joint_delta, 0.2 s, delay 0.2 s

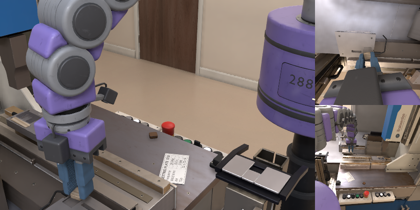R joints 25 29 -5 4 1 26 -28, 704 -207 112, -1 1 -100, 23 -97 -1, 20. Torso joints 330. Camera 995 178 497, -71 -54 -45, -60 80 -1

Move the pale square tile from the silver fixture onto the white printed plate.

R499495501500503505499490
